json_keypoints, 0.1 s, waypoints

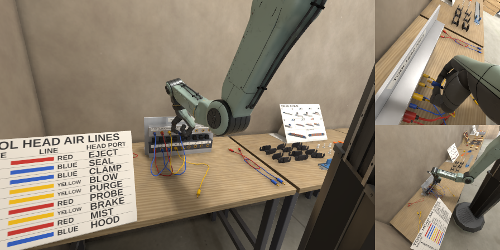R 494 -331 151, 38 9 -92, -74 -56 -36, 2, tips 24 40 129, 25 68 131, 8 54 76, -13 52 67. Base. Camera 103 386 491, 41 -85 -32, -89 -45 6
{"arm": {"points": [448.1, -341.6, 261.2, 501.9, -325.1, 154.6, 485.7, -337.3, 146.8], "thumb": [23.8, 40.2, 128.7], "index": [25.0, 68.1, 130.8], "middle": [8.2, 54.0, 75.7], "ring": [-13.4, 52.1, 67.0]}, "base": [0.0, 0.0, 0.000]}

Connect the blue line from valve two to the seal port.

{"arm": {"points": [464.6, -352.6, 252.5, 513.7, -333.3, 144.2, 498.4, -344.1, 137.2], "thumb": [25.2, 46.3, 126.4], "index": [25.8, 62.6, 128.4], "middle": [8.2, 53.2, 76.4], "ring": [-13.4, 52.2, 67.0]}, "base": [-0.7, 0.0, 0.000]}
